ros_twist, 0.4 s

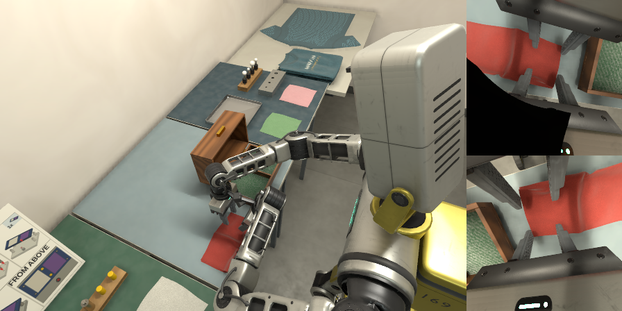R 469 -43 33, -15 3 -99, 0 100 3, 46. L 403 -44 40, 43 3 -90, 0 -100 -3, 48. Base. Camera 159 388 910, 36 -58 -73, -88 -47 -6

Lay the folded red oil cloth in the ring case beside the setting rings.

right_twist: {linear: {x: -0.002, y: -0.032, z: -0.022}, angular: {x: 0.00, y: -0.01, z: 0.00}}
right_gripper: {position: 0.046}
left_twist: {linear: {x: 0.000, y: -0.035, z: -0.020}, angular: {x: 0.00, y: -0.05, z: 0.01}}
left_gripper: {position: 0.046}
cmd_vel: {linear: {x: 0.000, y: 0.000}, angular: {z: 0.000}}
